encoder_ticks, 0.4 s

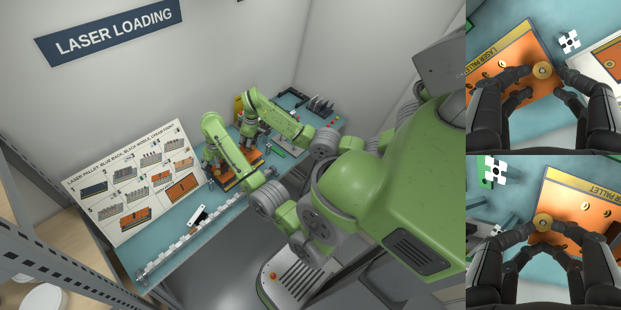R joints -22 12 56 45 119 149 30, 550 -7 52, 1 0 -100, -36 93 0, 16, tips 17 -16 146, 18 16 145, -18 3 145, -18 -6 145. L joints -2 -4 74 45 117 151 -1, 537 183 53, 0 0 -100, 51 86 0, 32, tips 18 24 146, 18 -24 147, -18 -23 147, -18 24 146. Torso joints 686. Base. Camera 46 508 874, 48 -40 -78, -64 -77 0
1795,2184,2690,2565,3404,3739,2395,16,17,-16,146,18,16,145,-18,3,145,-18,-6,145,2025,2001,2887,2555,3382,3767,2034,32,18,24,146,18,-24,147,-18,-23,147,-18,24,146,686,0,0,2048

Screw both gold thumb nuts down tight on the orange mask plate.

1795,2172,2704,2564,3396,3750,2387,1,19,15,128,14,-25,117,-18,-38,111,-18,35,113,2022,1991,2896,2558,3379,3771,2032,32,18,24,146,18,-24,147,-18,-23,146,-18,24,146,686,0,0,2048
